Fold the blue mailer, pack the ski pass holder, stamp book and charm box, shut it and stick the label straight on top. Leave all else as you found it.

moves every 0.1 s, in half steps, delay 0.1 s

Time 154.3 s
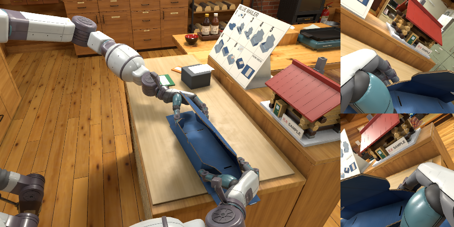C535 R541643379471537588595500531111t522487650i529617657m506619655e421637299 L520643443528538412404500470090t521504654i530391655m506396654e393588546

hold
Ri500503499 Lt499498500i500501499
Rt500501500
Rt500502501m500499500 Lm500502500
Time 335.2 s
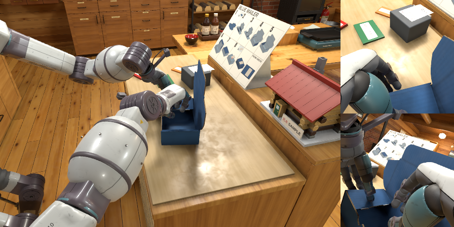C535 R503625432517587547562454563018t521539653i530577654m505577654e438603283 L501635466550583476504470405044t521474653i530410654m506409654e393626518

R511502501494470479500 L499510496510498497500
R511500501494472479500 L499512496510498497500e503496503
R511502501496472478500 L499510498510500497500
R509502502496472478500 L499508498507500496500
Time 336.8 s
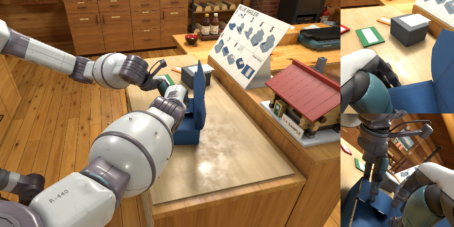C535 R508625433527583549509447584018t521538653i530577654m505577654e448577281 L501639465555583487503482402045t522475653i530410654m506409654e394626518

L499508504505500496500i500504500m500505500
L501508504507500496500t500497500i500501500m500501500
L501508504507498496500t500493499i500502500
L501506504t500491499i500502500m500501500
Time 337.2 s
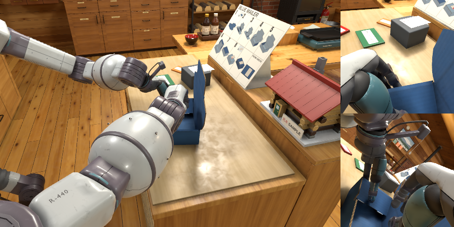C535 R508625433527583549509447584018t521538653i530577654m505577654e448577281 L501640466557582490503486401040t522475653i530414654m506414655e393626519

Lt500493499i500503500
L501502502502500499500m500504499
Lt499494499i500503499m500504499
Lt499493499i500504499m500504499
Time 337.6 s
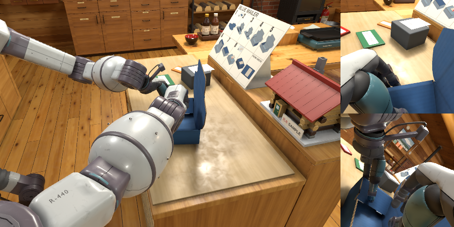C535 R508625433527583549509447584018t521538653i530577654m505577654e448577281 L501640466558581492504488401036t522471653i530416655m506414655e393626519

Lt500492499m500504499
Lt500491498i500504499
Lt500491498i500505499m500505499
Lt500491498i500506499
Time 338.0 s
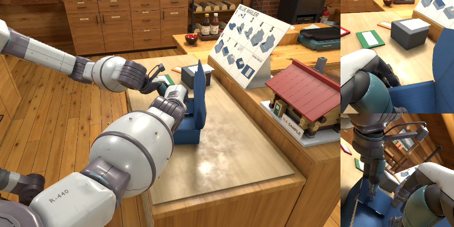C535 R508625433527583549509447584018t521538653i530577654m505577654e448577281 L501640466558581492504488401032t522469653i530417654m506415654e393626519

Lt500491499i500506499m500505499
Lt500493499
Lt500495499
Lm500504499
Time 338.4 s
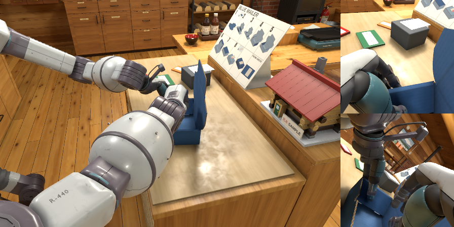C535 R508625433527583549509447584018t521538653i530577654m505577654e448577281 L501640466558581492504488401026t522465653i530420654m506418654e393626519

L501502502t501490498i500506499m500505499
L499502504502500501500t501487497i500508498m500505498
L499504504t501486497m500505499
L499504504504500501500t501488497i499507498m500505499
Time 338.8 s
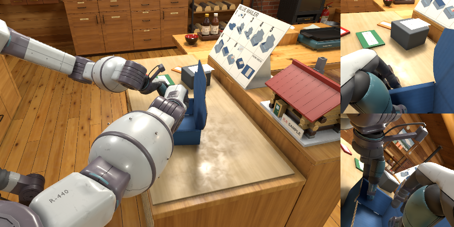C535 R508625433527583549509447584018t521538653i530577654m505577654e448577281 L501640467558581493504489401021t522463652i530423653m506421653e393626519

L499504504i499507498m500505499
L499504504504500499500t501490497i499507498m500505499
L499504504502500499500t501487497i500508498
Lt501484495i500509497m500505498
